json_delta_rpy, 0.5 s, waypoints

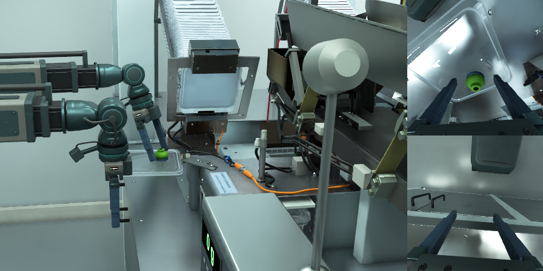R 471 -171 15, 0 0 -100, 0 100 0, 80. L 613 183 29, 29 -16 -94, 50 87 0, 80. Camera 438 -1377 610, 18 93 -32, 98 -19 2

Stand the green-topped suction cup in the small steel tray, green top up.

{"right": {"position": {"x": -0.2, "y": 0.1, "z": 0.1}, "rotation": {"roll": 0.0, "pitch": -0.1, "yaw": 0.0}}, "left": {"position": {"x": 5.8, "y": -3.3, "z": 0.5}, "rotation": {"roll": -0.1, "pitch": -0.5, "yaw": 0.0}, "grip": 0.43}}
